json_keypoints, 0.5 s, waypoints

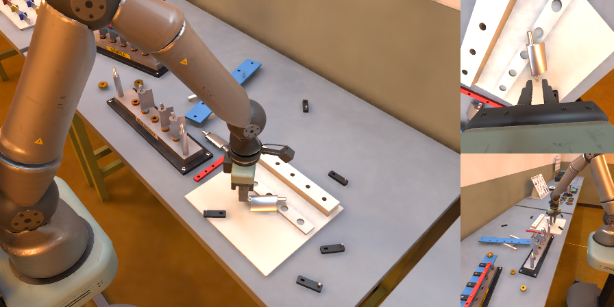R 435 -147 46, 0 0 -100, -75 -66 0, 20. Camera 24 -569 782, 46 52 -72, 75 -66 -1
{"arm": {"points": [434.7, -147.2, 165.9, 449.7, -134.0, 45.9, 420.1, -160.3, 45.8]}}

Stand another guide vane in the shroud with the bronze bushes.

{"arm": {"points": [435.1, -147.9, 146.6, 450.4, -134.8, 26.6, 420.8, -161.0, 26.5]}}
